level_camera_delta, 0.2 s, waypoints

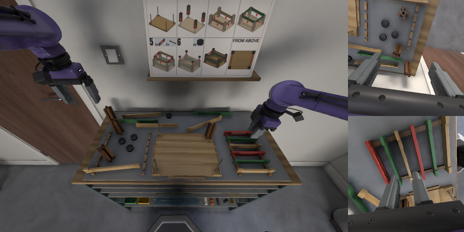R 347 449 327, -3 100 0, -12 0 -99, 26. L -331 286 357, 0 100 0, -100 0 -1, 94. Base. Camera 592, 0 72 69, 100 0 0

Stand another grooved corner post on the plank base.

R506509499500490498500 L500500500 B500500500
